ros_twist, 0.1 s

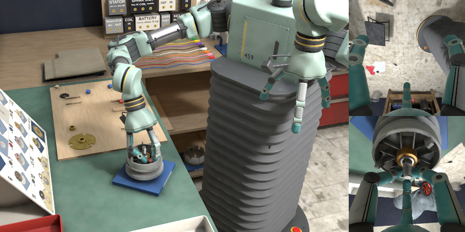R 538 -66 876, 4 44 -90, -82 53 22, 19, tips 0 -18 146, 15 9 146, -14 8 145. L 401 273 1133, 0 0 -100, 0 -100 0, 142, tips 0 82 147, 71 -41 147, -71 -41 147. Base. Camera 1159 589 1601, -62 -57 -54, -68 73 2

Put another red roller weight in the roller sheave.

right_twist: {linear: {x: 0.000, y: 0.000, z: 0.020}, angular: {x: 0.00, y: 0.00, z: 0.00}}
right_gripper: {position: 0.020}
right_thumb: {thumb_x: 0.000, thumb_y: 0.000, thumb_z: 0.000}
right_index: {index_x: 0.000, index_y: 0.000, index_z: 0.000}
right_middle: {middle_x: 0.000, middle_y: 0.000, middle_z: 0.000}
left_twist: {linear: {x: 0.000, y: 0.000, z: 0.000}, angular: {x: 0.00, y: 0.00, z: 0.00}}
left_gripper: {position: 0.142}
left_thumb: {thumb_x: 0.000, thumb_y: 0.000, thumb_z: 0.000}
left_index: {index_x: 0.000, index_y: 0.000, index_z: 0.000}
left_middle: {middle_x: 0.000, middle_y: 0.000, middle_z: 0.000}
cmd_vel: {linear: {x: 0.000, y: 0.000}, angular: {z: 0.00}}
